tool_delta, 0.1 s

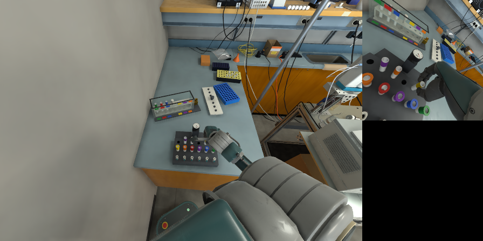R 142 653 347, -1 100 4, 5 -4 100, 15, tips 15 31 124, 24 60 125, 7 62 125, -10 40 66, -21 39 59. Base. Head -29 54. Camera 742, 0 81 59, 100 0 0

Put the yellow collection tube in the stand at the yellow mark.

R500500500500500500493t500504500i500496501m500495500r500500500l500500500 B500500500
